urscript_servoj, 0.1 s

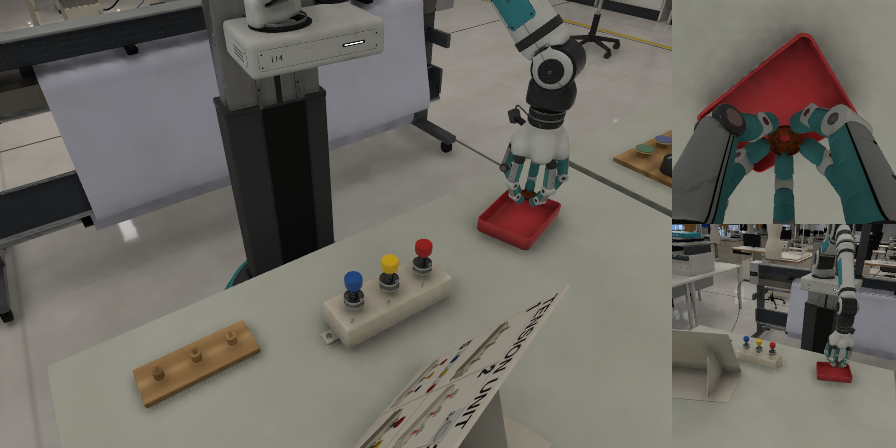R joints -28 53 84 -1 43 5, 605 284 72, 1 -1 -100, 92 39 0, 28, tips 0 -21 147, 21 -7 146, 13 19 146, -13 18 146, -20 -7 147. Torso joints 785. Camera 1174 -368 628, -73 31 -61, 43 90 -5
servoj([-0.4821, 0.9279, 1.4578, -0.0113, 0.7504, 0.0948])
rq_move(210)
set_thumb([0.000, -0.021, 0.147])
set_index([0.021, -0.007, 0.146])
set_middle([0.013, 0.019, 0.146])
set_ring([-0.013, 0.018, 0.146])
set_little([-0.020, -0.007, 0.147])
set_torso([0.785])

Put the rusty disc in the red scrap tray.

servoj([-0.4771, 0.9470, 1.4531, -0.0116, 0.7364, 0.0901])
rq_move(234)
set_thumb([0.000, -0.018, 0.145])
set_index([0.016, -0.005, 0.144])
set_middle([0.011, 0.015, 0.144])
set_ring([-0.009, 0.014, 0.145])
set_little([-0.014, -0.005, 0.144])
